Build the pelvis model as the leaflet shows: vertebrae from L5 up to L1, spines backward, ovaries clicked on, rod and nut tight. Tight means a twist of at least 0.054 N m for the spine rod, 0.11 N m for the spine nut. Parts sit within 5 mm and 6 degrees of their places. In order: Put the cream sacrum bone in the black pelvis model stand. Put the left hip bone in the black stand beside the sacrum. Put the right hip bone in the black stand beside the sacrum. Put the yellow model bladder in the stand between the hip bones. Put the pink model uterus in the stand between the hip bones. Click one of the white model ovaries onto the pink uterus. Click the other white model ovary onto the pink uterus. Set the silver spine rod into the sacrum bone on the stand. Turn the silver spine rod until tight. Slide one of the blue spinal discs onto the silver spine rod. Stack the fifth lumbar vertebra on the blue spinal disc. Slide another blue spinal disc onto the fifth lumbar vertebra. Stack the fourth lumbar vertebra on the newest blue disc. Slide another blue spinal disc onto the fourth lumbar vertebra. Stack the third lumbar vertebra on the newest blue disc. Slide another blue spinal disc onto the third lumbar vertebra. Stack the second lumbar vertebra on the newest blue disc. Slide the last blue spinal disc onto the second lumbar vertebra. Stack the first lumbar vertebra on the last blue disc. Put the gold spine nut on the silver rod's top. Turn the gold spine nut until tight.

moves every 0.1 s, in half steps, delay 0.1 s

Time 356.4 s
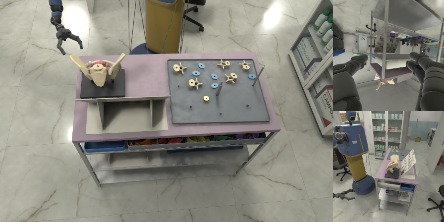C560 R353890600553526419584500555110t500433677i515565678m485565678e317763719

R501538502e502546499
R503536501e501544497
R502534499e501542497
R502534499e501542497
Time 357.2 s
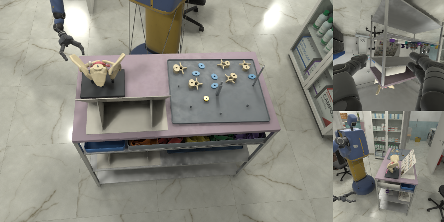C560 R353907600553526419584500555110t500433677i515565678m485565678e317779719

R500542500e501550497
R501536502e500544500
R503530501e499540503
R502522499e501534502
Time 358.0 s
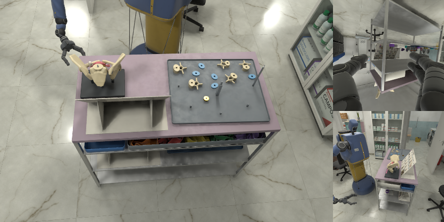C560 R353918600553526419584500555110t500433677i515565678m485565678e317791719

hold
R502498499
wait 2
R501500502
R501506502e501514497
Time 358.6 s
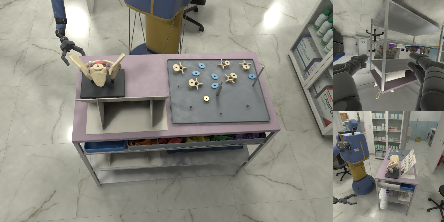C560 R353919600553526419584500555110t500433677i515565678m485565678e317791719

R502512499e501522497
R502520499e501528497
R502526499e501534497
R503532501e502540499
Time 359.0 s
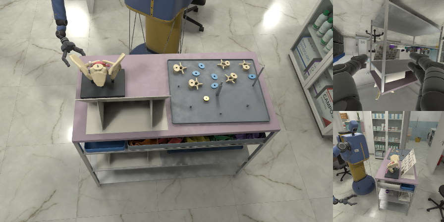C560 R353923600553526419584500555110t500433677i515565678m485565678e317796719

R503536501e501546497
R501542502e500550496
R500550500e502556495
R500548500e502556495
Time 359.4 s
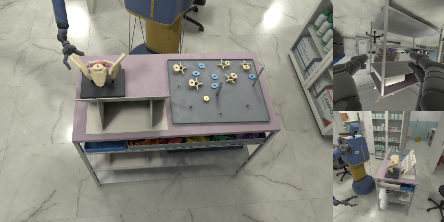C560 R353933600553526419584500555110t500433677i515565678m485565678e317806719

R502544499e503552496
R502536499e502546499
R503538501e501546497
R501540502e501548497
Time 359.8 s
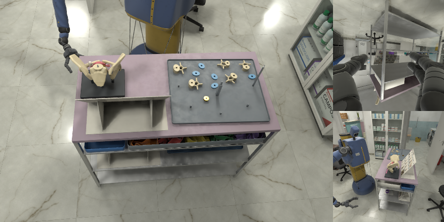C560 R353943600553526419584500555110t500433677i515565678m485565678e317815719

R500538500e501546497
R500536500e502544499
R502534499e501542497
R503536501e501544497
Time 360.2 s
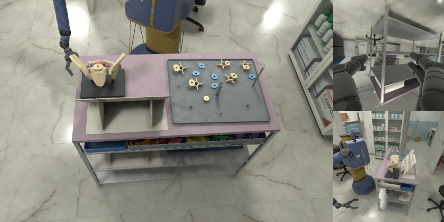C560 R353951600553526419584500555110t500433677i515565678m485565678e317824719

R502534499e501544497
R501534502e502544499
R500536500e501544497
R500536500e501544497
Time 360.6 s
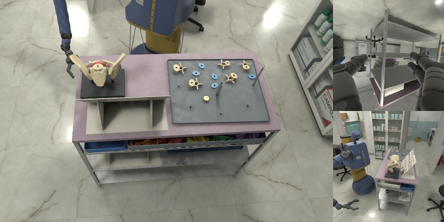C560 R353960600553526419584500555110t500433677i515565678m485565678e317832719

R502536499e501544497
R501536502e501544497
R501536502e501546497
R502536499e501546497
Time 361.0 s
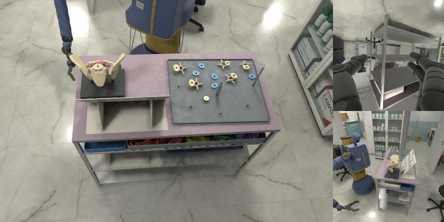C560 R353968600553526419584500555110t500433677i515565678m485565678e317840719

R502536499e501546497
R500536500e501546497
R500536500e502544499
R500536500e501544497
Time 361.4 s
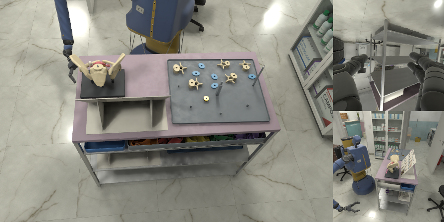C560 R353977600553526419584500555110t500433677i515565678m485565678e317849719

R503536501e501544497
R503536501e501544497
R500534500e502544499
R500536500e501546497
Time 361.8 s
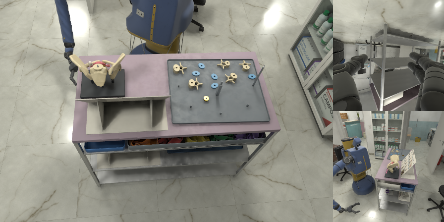C560 R353985600553526419584500555110t500433677i515565678m485565678e317857719

R500538500e501546497
R502540499e501548497
R500536500e501546497
R501538502e501546497
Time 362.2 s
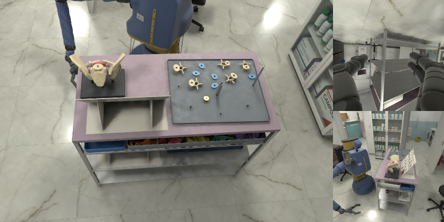C560 R353994600553526419584500555110t500433677i515565678m485565678e317866719

R500536500e501544497
R502538499e501546497
R500536500e501546497
R500538500e502546499
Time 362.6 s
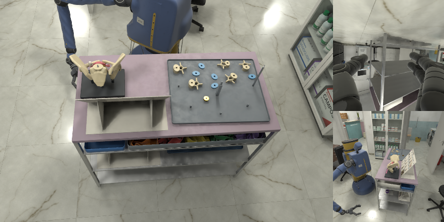C560 R353999600553526419584500555110t500433677i515565678m485565678e317873719

R500536500e501546497
R503536501e501546497
R500532500e500542500
R500528500e499538503
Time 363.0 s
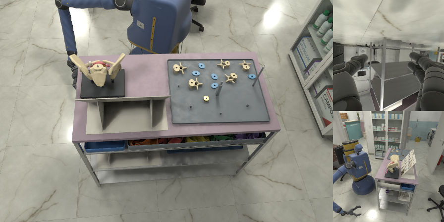C560 R353999600553526419584500555110t500433677i515565678m485565678e317883719

R500520500e501530502
R500512500e502522499
R500506500e500514496
hold
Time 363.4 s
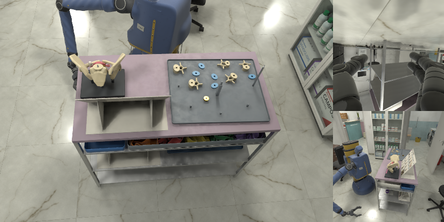C560 R353999600553526419584500555110t500433677i515565678m485565678e317887719

R500498500
hold
hold
R503484496501502502500t500505500i500497500m500497500
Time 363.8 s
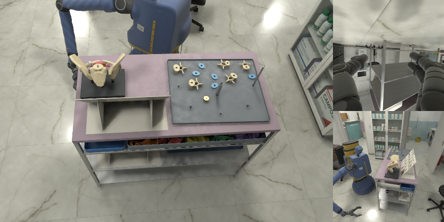C560 R353999600553526419584500555110t500433677i515565678m485565678e317887719

R502470492t500513500i500488500m500489500
R504462491501504502500m500488500
R507460492504504498500i500488500m500488500
R507462492511508487500t500504500i500488500m500488500
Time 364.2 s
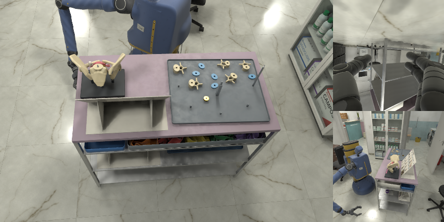C560 R354999598551527418585500553087t500445677i515554678m485554678e316882723

R504464491517512477500t500503500i500488500m500488500
R508460489522516465500t500505500i500495500m500490500
R507454487527520456500t500510500i500495500m500495500
R508452485531522452500t500502500i500498500m500499500
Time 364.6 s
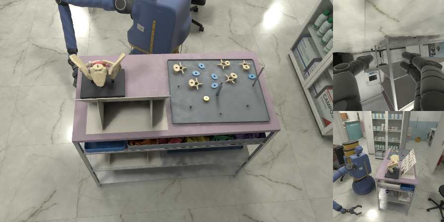C560 R355999596548529417587476542072t500449677i515544678m485543678e317878726

R510454485532524449500t500506499i500493499m500495499
R510458485531526447500t500505500i500498500m500498500
R509464484529526448500t500506500i500497500m500496500
R507468483529526448500t500502500i500501500m500501500
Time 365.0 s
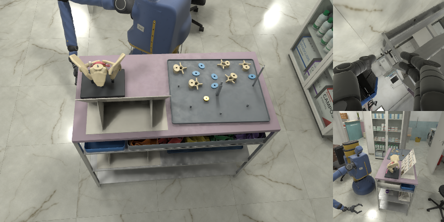C560 R357991593543532416573433512060t500457676i515540678m485539678e317871731

R508474485529526448500t500501500
R509478482528526447500i500501500
R510486481528528447500
R511492483527528447500
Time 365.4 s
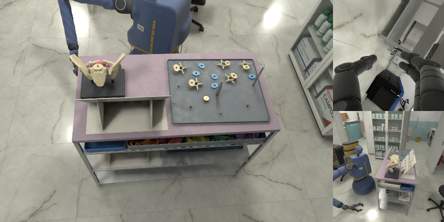C560 R359987589540534415545412486060t500458676i515540678m485540678e317869732

R509494484524528447500
R509496484524530447500e496506488
R509496484524530447500
R509496484524530447500
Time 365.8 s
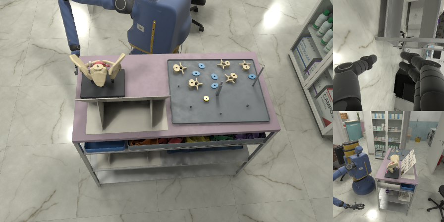C560 R361987585535536413496408460060t500458676i515541678m485541678e317870730

R510498485524530447500
R509496484521530446500
R509496484519530447500
R509496484520532444500
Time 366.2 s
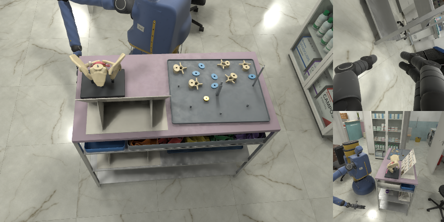C560 R363987582530538412452427452060t500458676i515540678m485541678e317872729

R510496485519532447500
R510498485518532445500
R509496484517530446500
R509496482515530447500
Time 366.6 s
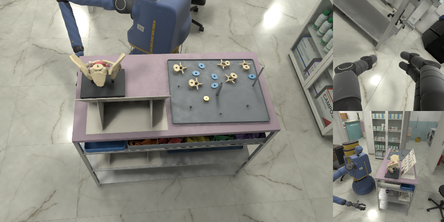C560 R365986578525539412417461459060t500458676i515541678m485541678e317875728

R508498485515528451500
R508498489512524459500
R504498491508520468500
R505498493506514477500
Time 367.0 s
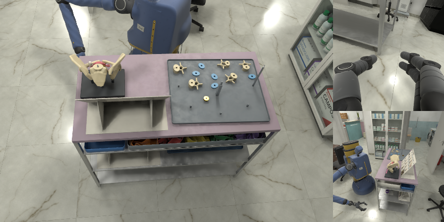C560 R366987575522540411404493473060t500458676i515541678m485541678e317877727

R504496495504508486500
R504496498
hold
hold
hold
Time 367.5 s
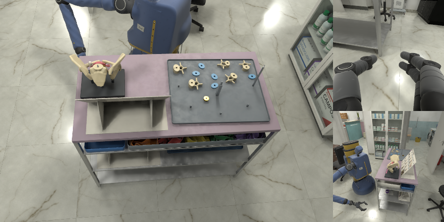C560 R367987575521541411403500477060t500458676i515541678m485541678e317877726

hold
R500494500
R498492501
hold
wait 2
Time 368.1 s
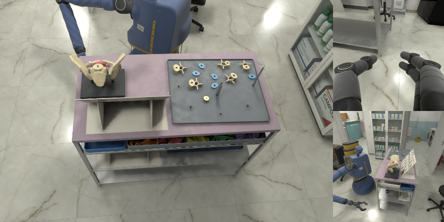C560 R366986575521541411403499477060t500458676i515541678m485541678e317877727

B498502499
B494507498
B489513497
B484520496
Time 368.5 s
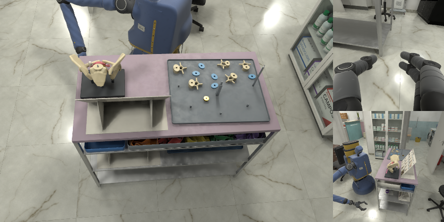C560 R370986576521541411403500477060t500458676i515541678m485541678e321877729

B480526495
B475532493
B471537492
B467542491
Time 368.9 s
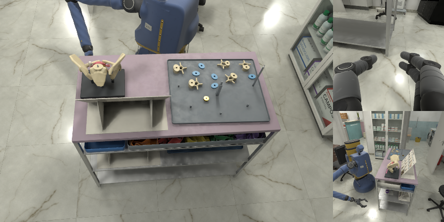C560 R385986582519541411402500479060t500458676i515541678m485541678e339877735

B464546490
B461550489
B458553489
B457554488
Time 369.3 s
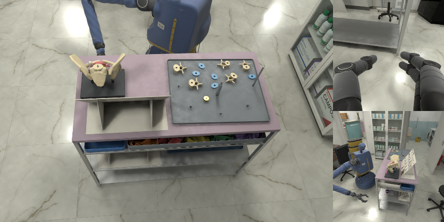C560 R405986589516541410402499482060t500458676i515541678m485541678e359877742

B456557488
B455557488
B456556488
B457555488
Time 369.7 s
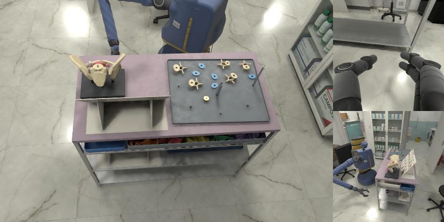C560 R436986600513541410401499486060t500458676i515541678m485541678e400877755

R502498499 B458553488
B460551489
B463547490
B466543491
